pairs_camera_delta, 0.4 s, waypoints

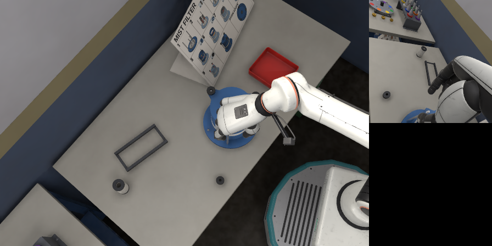R 156 38 1235, 8 31 95, -99 12 4, 30, tips 21 31 177, 22 102 178, 9 62 105, -14 57 94, -30 55 85. Camera 2308, -9 -31 -95

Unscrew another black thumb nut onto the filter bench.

position x=+72 y=-134 z=+41 rotation rx=+0.5 ry=+4.5 rz=+11.9 grip=-1 thumb thumb_x=+0 thumb_y=+0 thumb_z=+0 index index_x=-1 index_y=+0 index_z=+0 middle middle_x=+0 middle_y=+0 middle_z=+0 ring ring_x=+0 ring_y=+0 ring_z=+0 little little_x=+0 little_y=+0 little_z=+0
